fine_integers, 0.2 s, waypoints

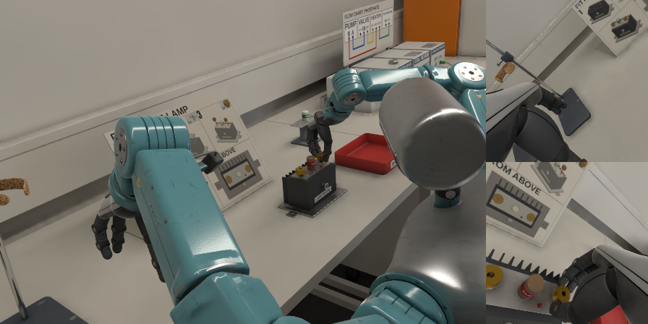R 569 -285 112, 0 0 -100, 91 -41 0, 23, tips 15 28 124, 23 66 125, 6 66 125. L 429 398 232, 0 0 -100, -100 0 0, 96, tips 15 12 123, 21 -106 124, 4 -106 125. Base. Camera -86 704 603, 64 -67 -39, -75 -65 -10
56898,-28496,11158,-26346,-17066,30,2349,1549,2753,12414,2306,6567,12527,628,6638,12501,42865,39778,23243,-22209,22201,11,9600,1512,1197,12310,2122,-10566,12424,412,-10619,12530,0,0,0

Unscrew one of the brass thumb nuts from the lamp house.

57036,-28347,11158,-29688,-10184,19,2384,1565,2751,12420,2421,6616,12531,627,6693,12503,42887,39775,23195,-22212,22209,3,9600,1511,1193,12311,2123,-10561,12426,412,-10614,12531,0,1,0
